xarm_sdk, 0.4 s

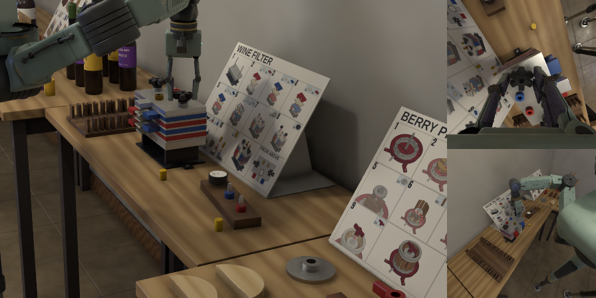R 604 127 187, 0 0 -100, -100 1 0, 45. Base. Camera 664 -1549 655, 2 94 -34, 100 -1 3
arm.set_servo_cartesian([603.8, 127.3, 187.2, 179.9, 0.1, -90.8])
arm.set_gripper_position(318)
base.move(0.0, 0.0, 0.0)

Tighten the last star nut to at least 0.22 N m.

arm.set_servo_cartesian([604.0, 127.4, 187.4, 179.9, 0.1, -90.6])
arm.set_gripper_position(426)
